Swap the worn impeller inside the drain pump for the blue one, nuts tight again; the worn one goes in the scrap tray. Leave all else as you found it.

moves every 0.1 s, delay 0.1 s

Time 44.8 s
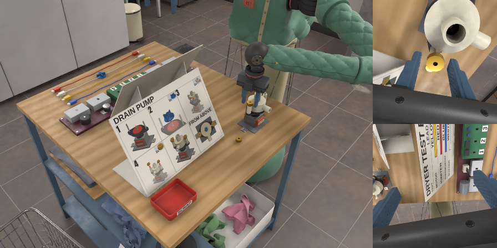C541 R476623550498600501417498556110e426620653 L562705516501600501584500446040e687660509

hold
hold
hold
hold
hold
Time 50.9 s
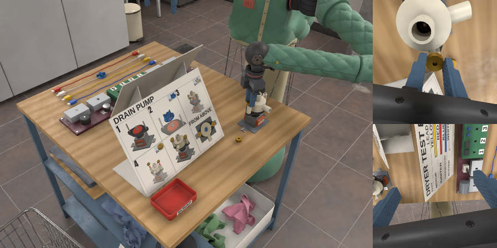C541 R476623550498600501417498556110e426620653 L562705516501600500526500403025e687659508

hold
L500499501500499500492
hold
hold
L500499501500477500500
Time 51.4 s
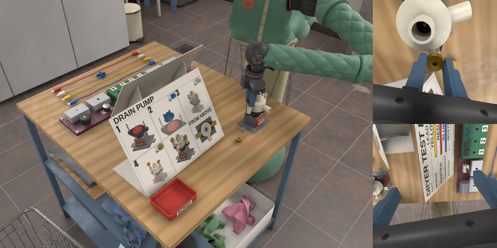C541 R476623550498600501417498556110e426620652 L562705516501600501527500404025e687659508

L500499501500454500500
L500499501500444500500e495504499
L500499501500443500500e495503499
L500499500500441500500e494504499
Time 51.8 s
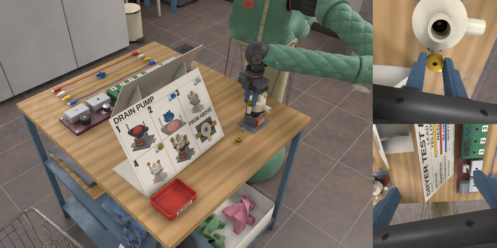C541 R476623550498600501417498556110e426620652 L562705516501600501578500438025e687660509

L500499500500442500500e494505499
L499499500500443500500e494505498
L499499500499443500500e494505498
L499499500499441500500e494506499
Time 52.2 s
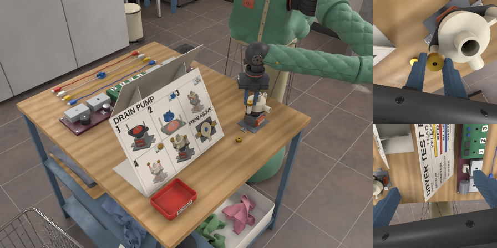C541 R476623550498600501417498556110e426620652 L561705516500600502600500505025e687661509

L499499501499442500500e494505499
L499499501500443500500e494504499
L500499501500443500500
L500499501500443500500
